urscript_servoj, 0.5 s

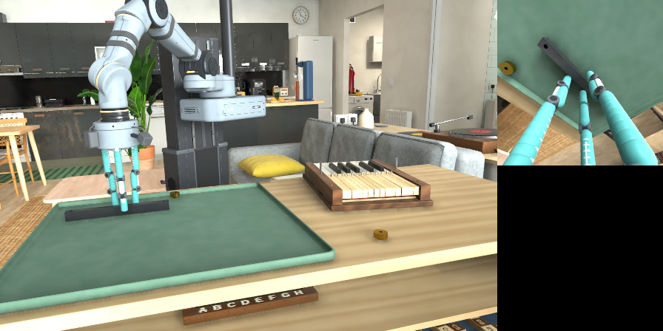R joints 61 4 55 89 -10 41 44, 313 -517 37, 0 0 -100, 86 -50 0, 39. Torso joints 790. Base. Camera 1149 -894 303, -71 68 -21, 70 72 -4
servoj([1.0615, 0.0760, 0.9635, 1.5617, -0.1831, 0.7171, 0.7739])
rq_move(177)
set_torso([0.790])
set_base([0.000, 0.000, 0.0000])

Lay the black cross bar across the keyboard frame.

rq_move(217)
set_base([0.000, 0.000, -0.0002])
